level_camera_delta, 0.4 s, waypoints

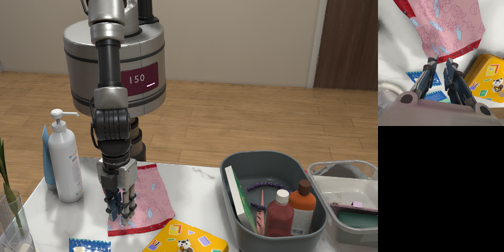R -172 719 803, 0 100 0, 91 0 -41, 23. Camera 788, 0 50 86, 100 0 0

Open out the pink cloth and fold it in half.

R538489501500575499510
